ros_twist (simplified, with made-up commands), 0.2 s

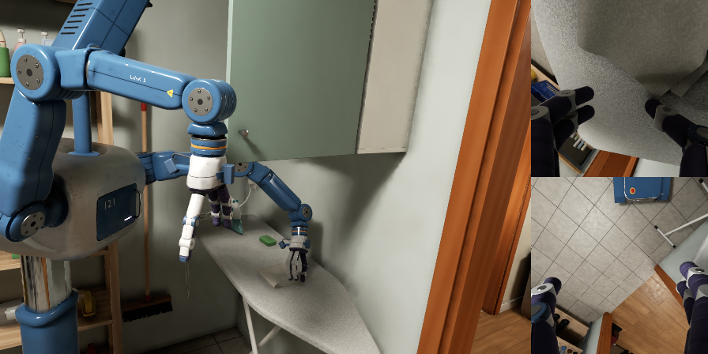R 545 -225 1328, 0 0 -100, 0 100 0, 126, tips 0 -75 146, 12 74 147, -12 74 147. L 624 391 924, 15 -54 -83, 34 82 -47, 56, tips 0 37 145, 12 -36 146, -12 -36 147. Camera 800 -769 1601, -26 93 -26, 96 29 7

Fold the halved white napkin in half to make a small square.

right_twist: {linear: {x: 0.000, y: 0.000, z: 0.000}, angular: {x: 0.00, y: 0.00, z: 0.00}}
right_gripper: {position: 0.126}
right_thumb: {thumb_x: 0.000, thumb_y: 0.000, thumb_z: 0.000}
right_index: {index_x: 0.000, index_y: 0.000, index_z: 0.000}
right_middle: {middle_x: 0.000, middle_y: 0.000, middle_z: 0.000}
left_twist: {linear: {x: -0.006, y: 0.002, z: -0.012}, angular: {x: 0.00, y: 0.00, z: 0.00}}
left_gripper: {position: 0.057}
left_thumb: {thumb_x: 0.000, thumb_y: 0.000, thumb_z: 0.000}
left_index: {index_x: 0.000, index_y: 0.000, index_z: 0.000}
left_middle: {middle_x: 0.000, middle_y: 0.000, middle_z: 0.000}
